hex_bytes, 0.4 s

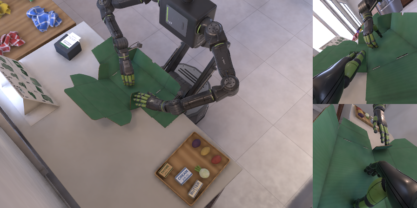R -137 1710 1171, 0 100 -2, 28 -1 -96, 84, tips 16 -5 124, 21 96 126, 4 94 124, -13 97 121, -28 97 106. L -11 1686 954, -26 96 12, 82 29 -50, 30, tips 55 -104 74, 27 -144 97, 5 -154 101, -17 -145 97, -39 -121 88. Base. Camera 2506, 1 87 50, 100 -1 0

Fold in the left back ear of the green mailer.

800800800800800800267800800800800800800800800800800800800800800800800800800800800800B198008008008008008007FF80C816800800800800800800800800800
